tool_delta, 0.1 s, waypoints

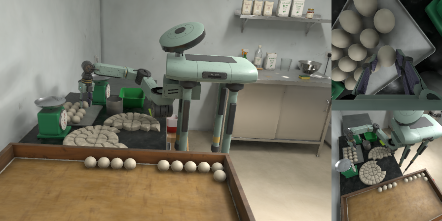R -483 656 1723, -12 99 2, 71 7 70, 44. Base. Camera 717, 2 36 93, 100 -6 0

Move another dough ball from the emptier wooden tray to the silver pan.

R499497525500501499499 B500500500
